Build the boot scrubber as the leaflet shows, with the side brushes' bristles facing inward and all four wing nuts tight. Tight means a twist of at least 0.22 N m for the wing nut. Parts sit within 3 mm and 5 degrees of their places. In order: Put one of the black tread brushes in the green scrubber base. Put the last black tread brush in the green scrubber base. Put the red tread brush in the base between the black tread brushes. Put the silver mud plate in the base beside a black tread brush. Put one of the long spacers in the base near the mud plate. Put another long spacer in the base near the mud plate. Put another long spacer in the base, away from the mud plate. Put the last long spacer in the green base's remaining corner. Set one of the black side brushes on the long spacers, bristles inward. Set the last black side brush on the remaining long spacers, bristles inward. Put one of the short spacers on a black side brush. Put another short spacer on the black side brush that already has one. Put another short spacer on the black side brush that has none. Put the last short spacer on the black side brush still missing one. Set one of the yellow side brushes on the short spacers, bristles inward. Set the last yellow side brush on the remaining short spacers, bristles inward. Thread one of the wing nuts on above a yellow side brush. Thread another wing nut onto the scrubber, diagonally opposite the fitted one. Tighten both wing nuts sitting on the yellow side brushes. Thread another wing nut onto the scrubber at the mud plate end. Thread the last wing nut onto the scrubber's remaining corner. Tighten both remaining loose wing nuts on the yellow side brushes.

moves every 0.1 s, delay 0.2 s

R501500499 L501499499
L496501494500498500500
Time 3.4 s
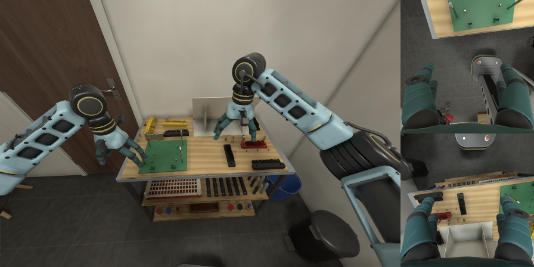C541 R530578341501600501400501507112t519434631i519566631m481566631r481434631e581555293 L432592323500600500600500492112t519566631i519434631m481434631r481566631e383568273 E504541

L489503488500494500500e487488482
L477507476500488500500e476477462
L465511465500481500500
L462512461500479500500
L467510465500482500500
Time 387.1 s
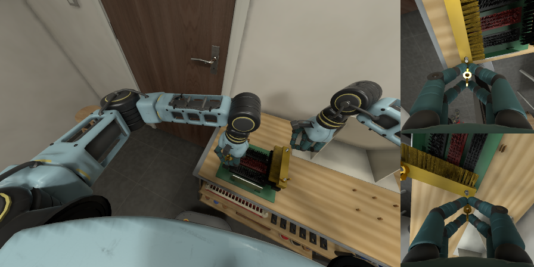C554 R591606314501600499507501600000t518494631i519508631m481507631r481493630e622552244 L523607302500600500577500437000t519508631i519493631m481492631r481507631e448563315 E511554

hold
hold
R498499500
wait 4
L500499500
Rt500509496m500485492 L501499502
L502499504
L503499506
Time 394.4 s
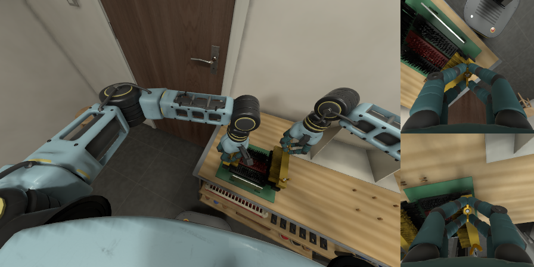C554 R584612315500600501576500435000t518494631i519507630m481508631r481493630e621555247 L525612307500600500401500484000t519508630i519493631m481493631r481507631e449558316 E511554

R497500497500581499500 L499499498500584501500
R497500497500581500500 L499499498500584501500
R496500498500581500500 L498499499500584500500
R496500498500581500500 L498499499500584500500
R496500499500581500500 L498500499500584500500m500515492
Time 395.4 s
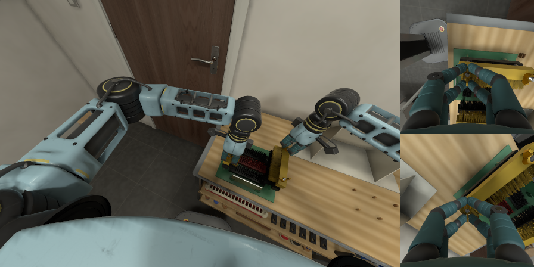C554 R585612315501600499404501471000t518494631i519506630m481508631r481493630e621557248 L526612307500600501546500589000t519508630i519493631m481493630r481508631e450555316 E511554

R497499501 L498500500500532500500
hold
hold
hold
Ri501487494m501484492r501515493
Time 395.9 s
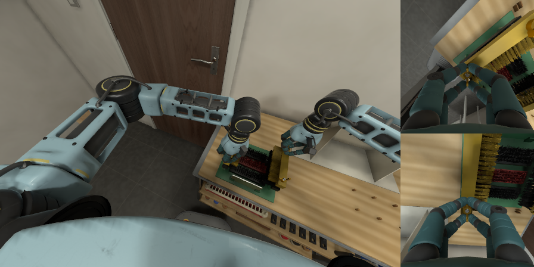C554 R585612314500600499407501536000t518494631i519506630m481507631r481493630e621558248 L526613307500600500592500540000t519508630i519493631m481493630r481508631e450554317 E511554

R499499500500500500500
hold
Ri501487493m501484491r501516492
hold
R499499500500500500500
Ri501487494m501484492r501515493
Ri501487494m501484492r501516492
Ri501487494m501484492r501516492
Ri501488494m501485492r501515493 Lm500514493r500486493
Rt500504498i501494497m501492497r501507497 Lt500496498i500507496m500507497r500493497
Rt500499500i500501500m500501500r500499500 Lt500501500i500499500m500499500r500501500
Rt500498500i500502500m500502500r500497500 L499500500t500502500i500498500m500498500r500502500
Rt500496500i500504500m500504500r500496500 Lt500504500i500496500m500496500r500504500
Rt500492500i500507500m500507500r500493500 Lt500504500i500496500m500496500r500504500
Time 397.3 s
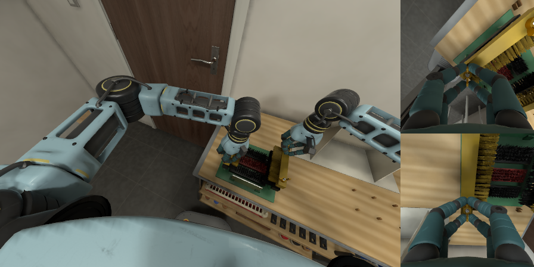C554 R585612314500600499407501537000t519493631i519507631m481509631r481491631e621558247 L526613307500600500592500538001t519509631i519492631m481492631r481509631e450554316 E511554

R499500499t500492499i500507500m500506500
Rt500495499i500504500m500503500r500497500 Li500497500m500497500r500503500
Rt500499500 Lt500501500
R499495499 L499494499t500501500i500498500m500498500
R499488500500499500500 L499488499
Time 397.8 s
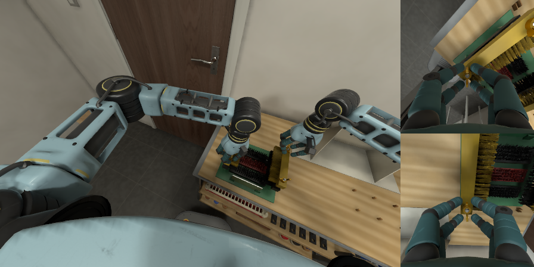C554 R585612314500600499407501537014t519484631i519514631m481515631r481485631e621557247 L526613307500600500592500539010t519513631i519487631m481487631r481514631e450554316 E511554

R500482501500494500500t500501500 L498482499500495500500
R500481500500486500500 L498480499500487500500
R499484500500469500500 L498483500500469500500
R499490500501449500500 L498490500500448500500
R499496500501432500500 L499496500500431500500
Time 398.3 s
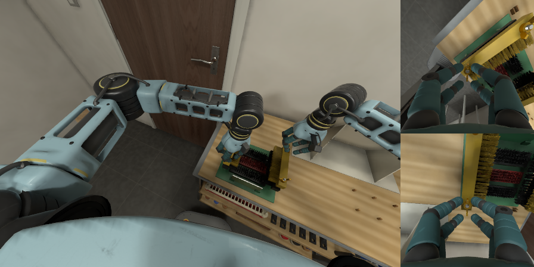C554 R585608314500600499405500530013t519485631i519514631m481515631r481485631e621556247 L526608306500600501589500545012t519514631i519486631m481486631r481514631e450552316 E511554

R499501500501422500500 L499501500500422500500e500501500
R498503500500418499500 L499503500500418499500
R498502501500417500500 L499502499500417499500
R498500500500416500500e500498501 L499501499500416499500
R499499500501416500500 L499500499500416500500
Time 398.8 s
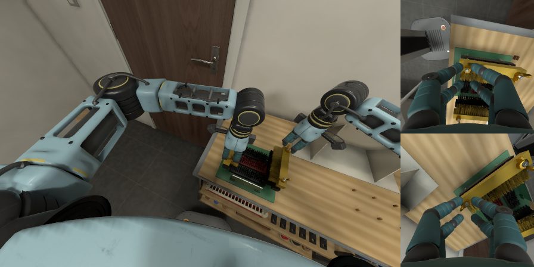C554 R585607315501600500418500443013t519485631i519514631m481515631r481485631e621556248 L526607307500600500519500598012t519514631i519486631m481486631r481514631e450552316 E511554

R499499499501416500500 L499500500500416500500
R499499499501416500500 L499500500500416500500
R499499499500416500500 L499500499500416499500e499503500
R499500499500416500500 L499500499500415499500
R498500499500416500500e500496501 L498499499500415499500
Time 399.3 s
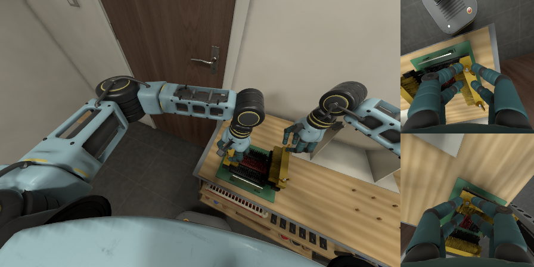C554 R584607315500600501514501401013t519485631i519514631m481515631r481485631e621556248 L526607307500600500421500561012t519514631i519486631m481486631r481514631e450554316 E511554

R498499499500416501500 L498499500500415499500
R498499499500416501500 L498499500500416499500
R499499499500416500500 L499500499500416500500
R499501499500416500500 L499501499500416500500e502505499
R499503500500416500500 L499504499500416500500
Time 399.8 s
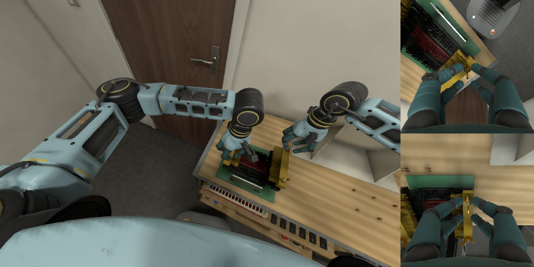C554 R584607314499600500595501468013t519485631i519514631m481515631r481485631e621555247 L525607307500600501410500456012t519514631i519486631m481486631r481514631e450555316 E511554

R499503500500432500500 L499504499500431499500
R499502500500455500500 L498503499500455499500
hold
hold
L499500499
